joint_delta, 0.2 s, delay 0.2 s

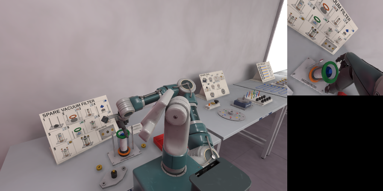R joints 129 25 -101 116 87 -87 85, 461 7 166, -1 -17 -99, 100 0 -1, 61, tips 15 -5 124, 15 98 126, 7 43 74, -10 41 64, -22 40 57. Torso joints 565. Base. Camera -204 253 657, 80 -47 -37, -51 -86 -2

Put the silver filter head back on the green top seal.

R548456546535573469570499t500500500i500500500m500500500r500499502l501500502 B500500500
